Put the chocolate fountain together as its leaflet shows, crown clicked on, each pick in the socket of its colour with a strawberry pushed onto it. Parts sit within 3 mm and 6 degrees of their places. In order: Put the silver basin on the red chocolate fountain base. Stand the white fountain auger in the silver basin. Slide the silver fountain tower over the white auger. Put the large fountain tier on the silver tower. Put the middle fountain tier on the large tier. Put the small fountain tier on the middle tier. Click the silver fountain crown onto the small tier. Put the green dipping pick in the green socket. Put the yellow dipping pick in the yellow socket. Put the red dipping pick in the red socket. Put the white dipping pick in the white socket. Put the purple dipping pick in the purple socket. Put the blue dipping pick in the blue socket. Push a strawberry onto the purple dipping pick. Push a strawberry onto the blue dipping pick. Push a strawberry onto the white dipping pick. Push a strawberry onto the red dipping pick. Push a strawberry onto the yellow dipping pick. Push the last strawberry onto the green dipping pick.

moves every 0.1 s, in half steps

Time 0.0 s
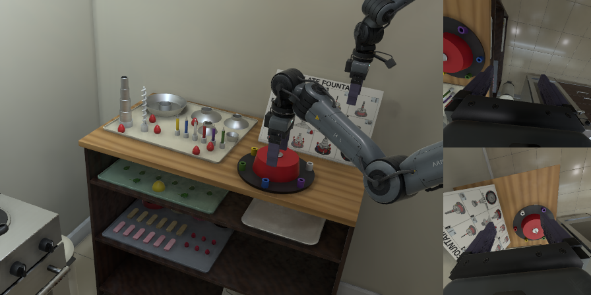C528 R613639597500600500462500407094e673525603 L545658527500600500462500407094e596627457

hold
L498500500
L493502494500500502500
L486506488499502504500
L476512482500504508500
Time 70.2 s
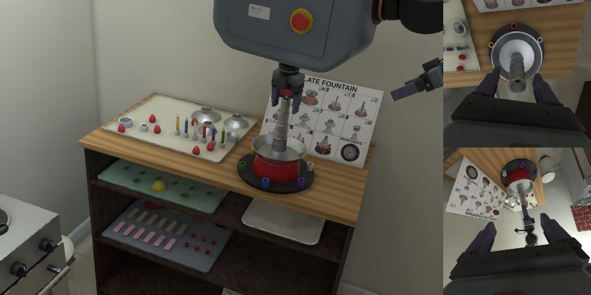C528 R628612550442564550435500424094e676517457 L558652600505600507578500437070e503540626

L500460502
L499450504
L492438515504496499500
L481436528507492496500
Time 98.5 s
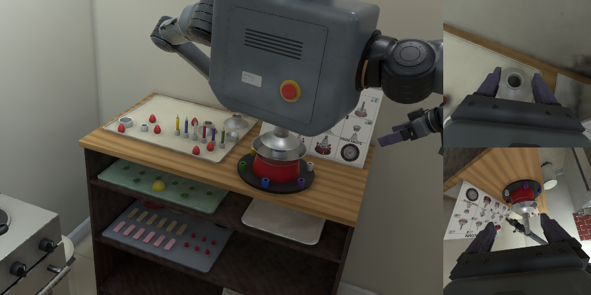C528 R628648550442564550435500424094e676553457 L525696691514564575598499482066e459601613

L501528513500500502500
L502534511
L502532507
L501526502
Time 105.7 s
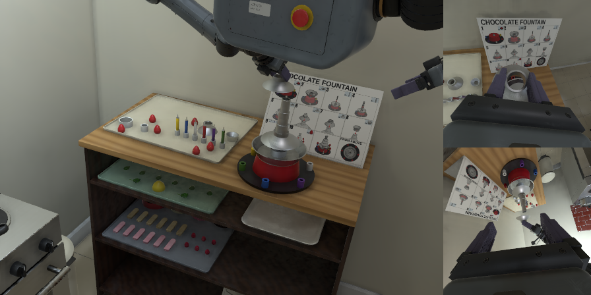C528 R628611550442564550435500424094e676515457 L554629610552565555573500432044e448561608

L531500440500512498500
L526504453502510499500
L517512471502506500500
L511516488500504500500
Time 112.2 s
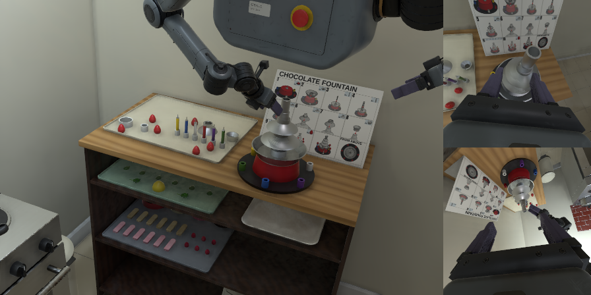C528 R628611550442564550435500424094e676515456 L547652596552567553572499430058e453577602

L432500553492478506500
L434508558492478506500
L436508559492478506500
L437510555492480506500
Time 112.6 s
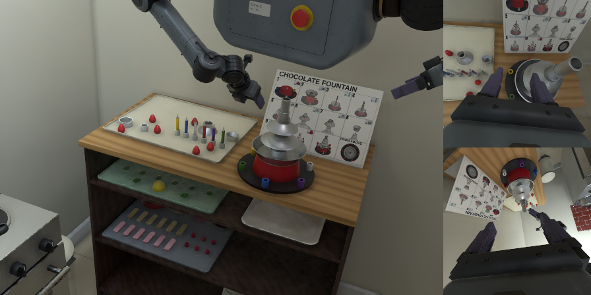C528 R628611550442564550435500424094e676515456 L532653607540572557582500442058e443566602

L441512558492480506500
L444516563490482506500
L447522565491482504500
L453528565493484504500
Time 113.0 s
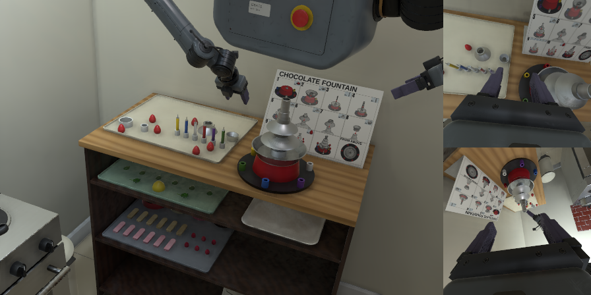C528 R628611550442564550435500424094e676515456 L519656621529577557589500455058e437555601

L461536567493486504500e504484509
L463538569491486502500
L463538567491484502500
L463538561493484502500
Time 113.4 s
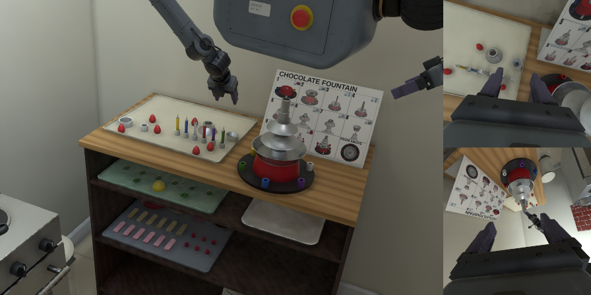C528 R628611550442564550435500424094e676515457 L509665638519581556595500467058e438553603

L466534564493486502500
L466534566493486502500
L465532568493486502500
L462532565493486502500
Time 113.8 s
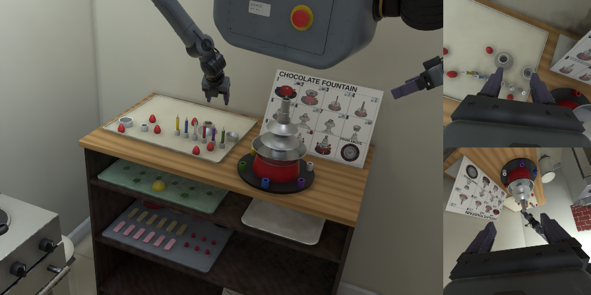C528 R628611550442564550435500424094e676515457 L502673652512584553598500478058e442556605

L464538563493488502500
L471546559493490502500
L481556553496492501500
L486562548498494501500
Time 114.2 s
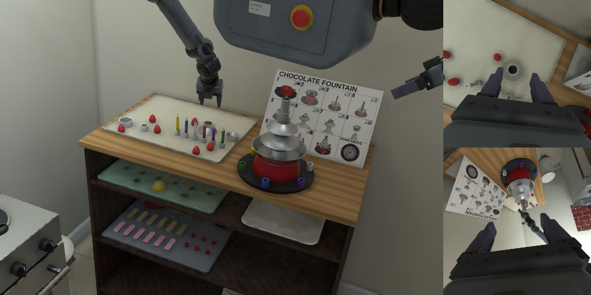C528 R628611550442564550435500424094e676515457 L495683666507586550599500486058e449562608

L493558535e549540512
L499546522500498500500
L501534515
L500526508
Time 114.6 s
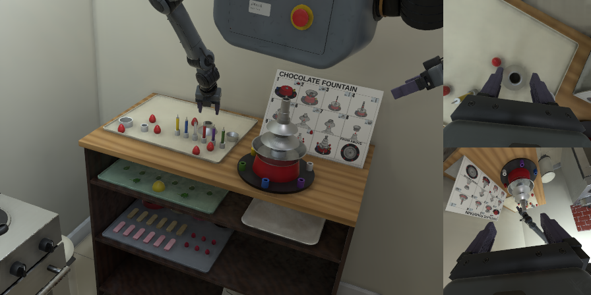C528 R628611550442564550435500424094e676515457 L494694671506587550599500488058e457570609

L501514504
L500504502
hold
hold
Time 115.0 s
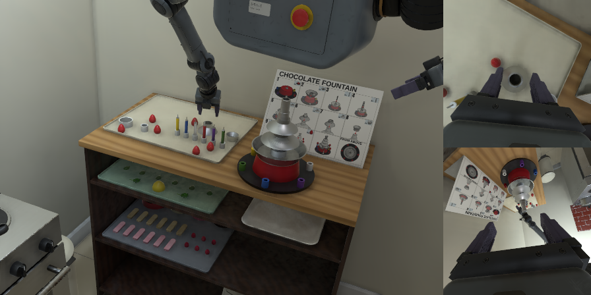C528 R628611550442564550435500424094e676515457 L494695672506587550599501488058e459571609

L500504498500500500495
L500510500
L500518500
L500522500500500500505
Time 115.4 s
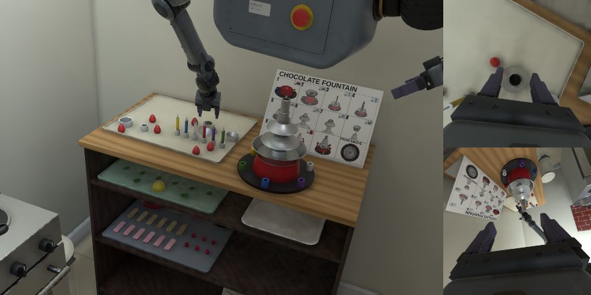C528 R628611550442564550435500424094e676515457 L495698672506587550599500488058e460573609

L498528500
L500530502
L502528500
L502524500
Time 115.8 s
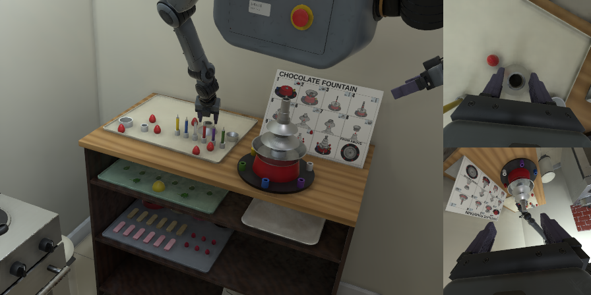C528 R628611550442564550435500424094e676515457 L495705672506587550599501488053e465578608

L500518500
L500512500
L500508500
hold
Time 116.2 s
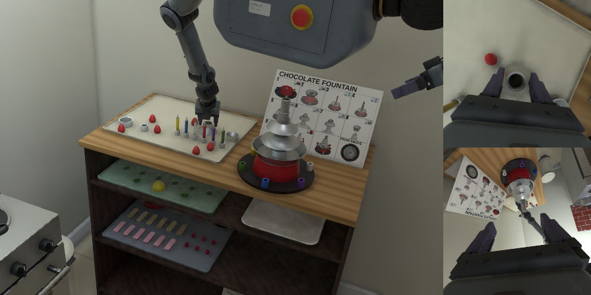C528 R628611550442564550435500424094e676515457 L495707672506587550599500488053e467581607

hold
hold
L500500500500500500460
L500500500500500500460
L500500500500500500460
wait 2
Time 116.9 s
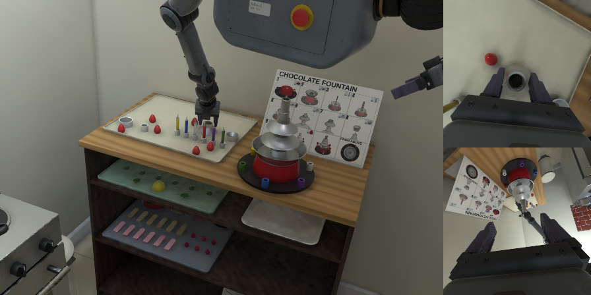C528 R628611550442564550435500424094e676515457 L495707672506587550599500488045e467581607

L500500500500500500460
L500502498500500500490
L500500498500500500490
L500500500500500500490
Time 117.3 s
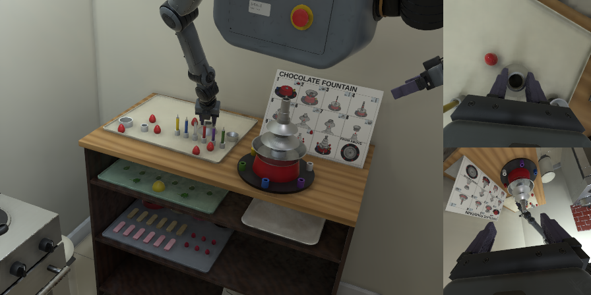C528 R628611550442564550435500424094e676515457 L495707672506586550599500488038e467581607

hold
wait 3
L500490500
L500476500
L500462500
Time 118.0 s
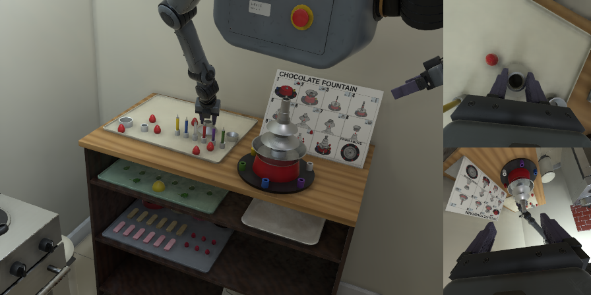C528 R628611550442564550435500424094e676515457 L495704672506586550599501488038e465579607

L500450500
L502436500
L500424498
L502420499
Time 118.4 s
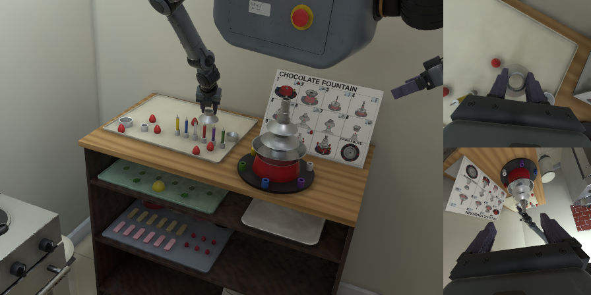C528 R628611550442564550435500424094e676515457 L495693672506586550599500488038e456568609

L505422497500502500500
L513428489500504500500
L521432480498506500500
L534440471498508500500
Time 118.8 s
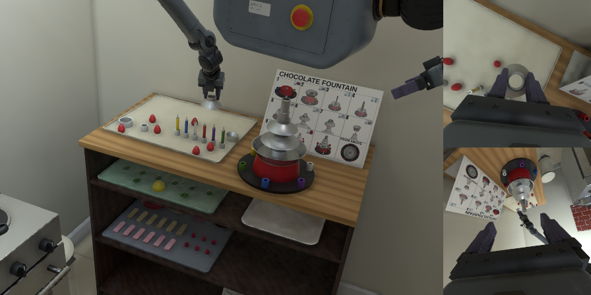C528 R628611550442564550435500424094e676515457 L497674669507587550599500485038e447558608

L538448462500510500500
L539452456500512500500
L538452456500512500500
L540450454500512500500
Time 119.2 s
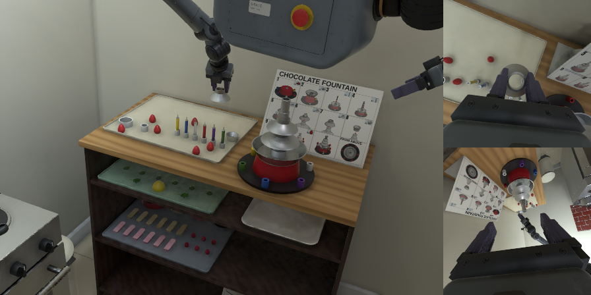C528 R628611550442564550435500424094e676515457 L506663660511586549597501477038e442552606

L543448451500512500500
L542450453500512500500e492478500
L539450456498512500500
L539450458498512500500
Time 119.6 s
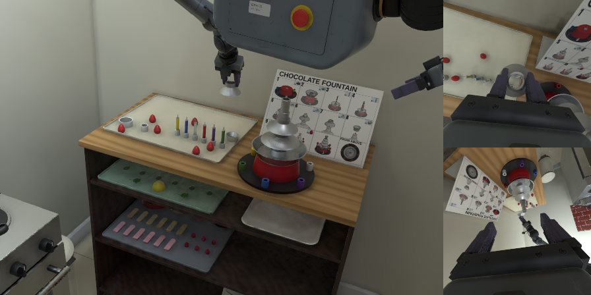C528 R628611550442564550435500424094e676515456 L514653651515586548595501469038e440548606

L539450456500512500500
L541448457500512500500
L543448457500510500500
L541450458500510500500
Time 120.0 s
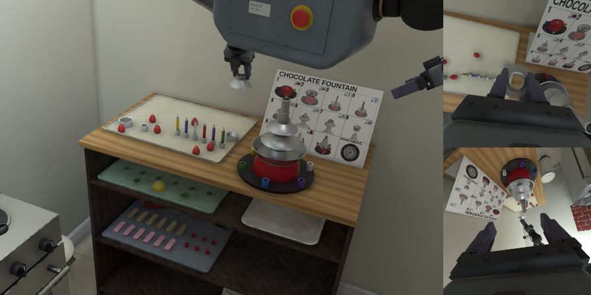C528 R628611550442564550435500424094e676515457 L524640640520586546591500460038e440546606

L539454456500512500500
L542458455500512500500
L547464450500512500500
L552476447500514500500
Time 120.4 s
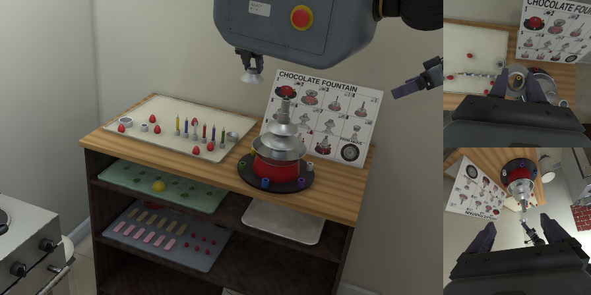C528 R628611550442564550435500424094e676515457 L533630629525586544587500451038e444546609

L554488445500514500500
L557494444498512501500e567518537
L559498444498512501500e575518537
L557502444500514500500e577522531
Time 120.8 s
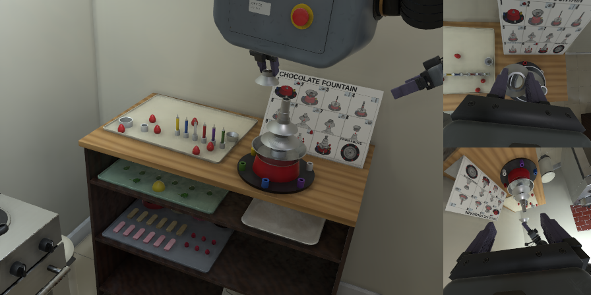C528 R628611550442564550435500424094e676515457 L544628619528587541583500444038e458550617

L551506440500514500500
L550508440500514500500
L551512444500512500500e586520519
L539526458500508500500e565516512
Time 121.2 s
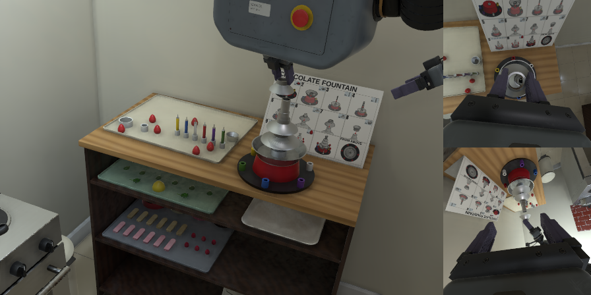C528 R628611550442564550435500424094e676515457 L557631604533587538576500435038e475556622

L524534477500504500500
L509534490
L503528497
L500516500
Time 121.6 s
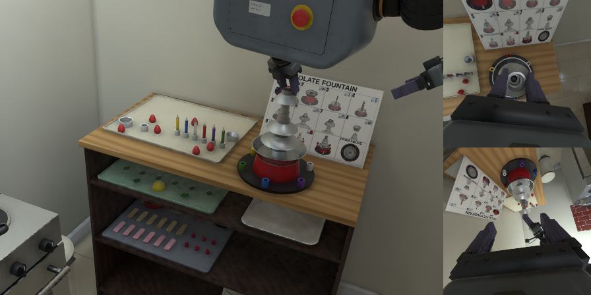C528 R628611550442564550435500424094e676515457 L560638601533587537574500433038e479560621

hold
hold
hold
L500504502
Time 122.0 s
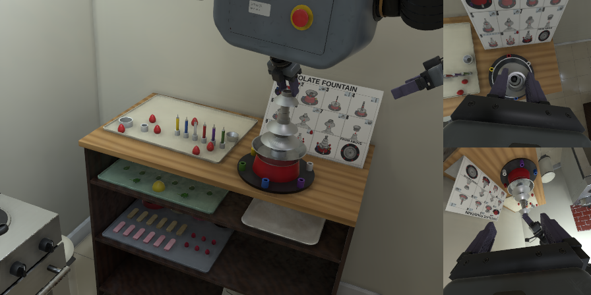C528 R628611550442564550435500424094e676515457 L560638601533587537574500433038e479560621

L499506504
L500508502500502500500
L500510500
L500510500
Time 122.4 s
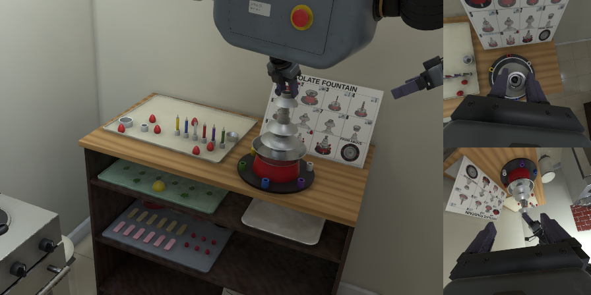C528 R628611550442564550435500424094e676515457 L560640602534587537574500433038e477560620

L502510500
L500512502
L498514501
L498512500
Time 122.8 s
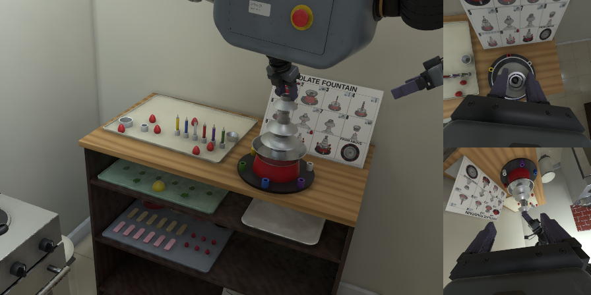C528 R628611550442564550435500424094e676515457 L560643602534587537574500433038e476561620

L500510498
L500506500
L500502500
hold
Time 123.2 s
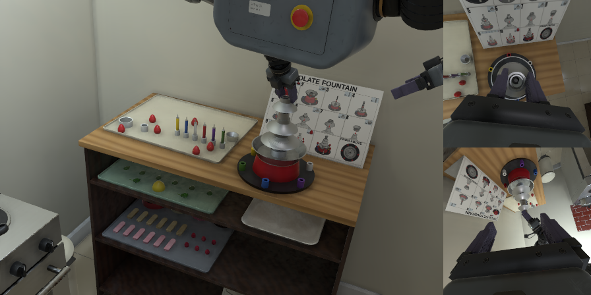C528 R628611550442564550435500424094e676515457 L560644602534587537574500433038e475562619

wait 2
L502504500
L502508500
L500514500
L498518500
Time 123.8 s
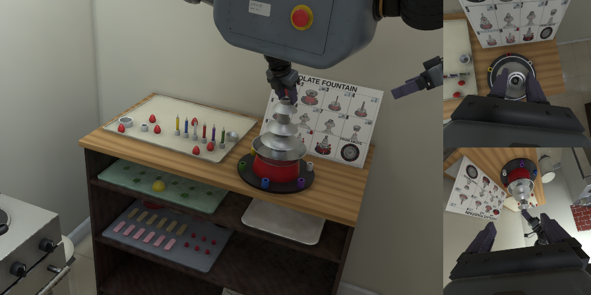C528 R628611550442564550435500424094e676515457 L560646602534587537574500433038e475563619

L498522500
L498526500
L500524500
L500518500
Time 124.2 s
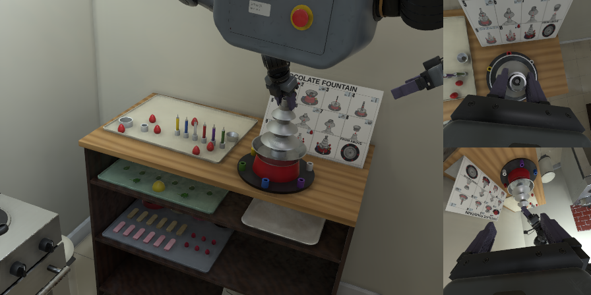C528 R628611550442564550435500424094e676515457 L560651602534587537574500433038e474564618

L500514500
L500514500
hold
hold
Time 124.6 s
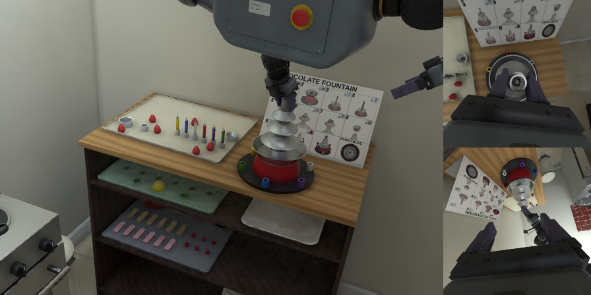C528 R628611550442564550435500424094e676515457 L560652602534586537574500433038e473564618

L500510500500500502530
L500506500
L500504500
hold
